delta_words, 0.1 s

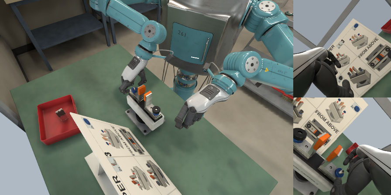R -46 501 430, 0 100 0, -79 0 -62, 25, tips 17 19 107, 16 75 108, 7 43 73. L 114 430 232, -26 90 -34, 73 41 54, 24, tips 17 -20 107, 16 -74 108, 6 -44 75. Base. Camera 622, 0 79 61, 100 -1 0

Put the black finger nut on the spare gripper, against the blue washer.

R right 4 up 21 away 20 tipaway 0 close 1t500499500i500500500m500500501 L right 0 open 1t500500500i500499501m500500500
